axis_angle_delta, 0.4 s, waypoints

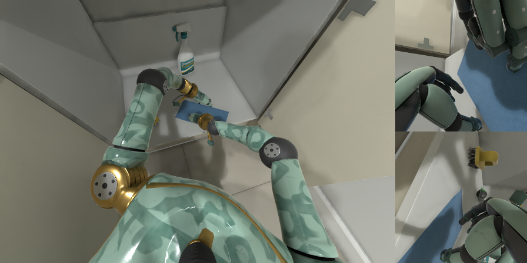R 437 197 42, 67 10 -74, -14 99 0, 31, tips 13 9 104, 13 70 105, 5 37 63. L 523 208 45, 43 6 -90, -14 99 0, 32, tips 12 -9 105, 13 -70 105, 5 -37 62. Camera 111 32 576, 42 22 -88, 47 -89 0

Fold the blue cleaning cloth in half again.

right position: 0.2 0.1 -3.1; rotation: -0.40 -0.74 0.54 0.1; thumb: 0.0 0.0 -0.1; index: 0.0 -0.1 0.0; middle: 0.0 0.0 0.0
left position: 0.3 0.1 -3.1; rotation: 0.00 -0.69 0.73 0.1; thumb: 0.0 0.0 0.0; index: 0.1 0.0 0.0; middle: 0.0 0.0 0.0
